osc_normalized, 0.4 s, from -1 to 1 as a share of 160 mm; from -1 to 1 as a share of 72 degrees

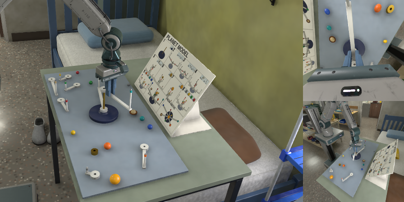R 583 -46 145, 0 0 -100, -91 -41 0, 11. Base. Camera 327 -1138 865, 31 77 -56, 95 -31 9

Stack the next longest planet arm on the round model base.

[0.001, 0.001, -0.109, 0.000, 0.000, 0.000, 1.00, 0.000, 0.000, 0.000]
